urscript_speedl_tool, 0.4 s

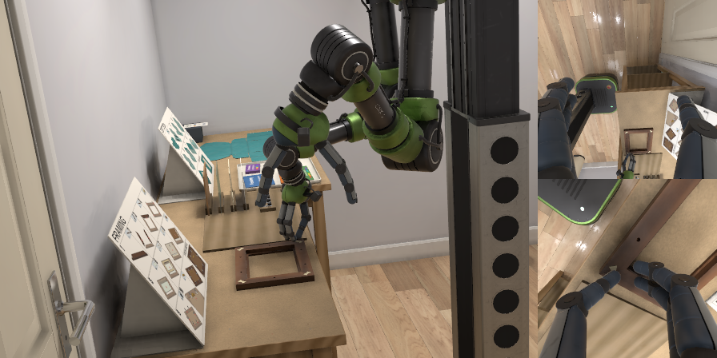R -1 659 1711, -14 98 -15, -65 -21 -73, 16, tips 0 -17 145, 12 16 147, -12 15 147. L 25 345 1065, -2 100 -2, -100 -2 8, 126, tips 0 75 145, 12 -74 147, -12 -74 147. Base. Camera 1502, -3 28 96, 99 11 0

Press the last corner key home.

speedl(in_tool([0.000, -0.001, 0.012, 0.00, 0.00, 0.00]), a=5) # right
rq_move(222) # right
set_thumb([0.000, 0.000, 0.000]) # right
set_index([0.000, 0.000, 0.000]) # right
set_middle([0.000, 0.000, 0.000]) # right
speedl(in_tool([0.000, 0.000, 0.000, 0.00, 0.00, 0.00]), a=5) # left
rq_move(0) # left
set_thumb([0.000, 0.000, 0.000]) # left
set_index([0.000, 0.000, 0.000]) # left
set_middle([0.000, 0.000, 0.000]) # left
set_base([0.000, 0.000, 0.000])
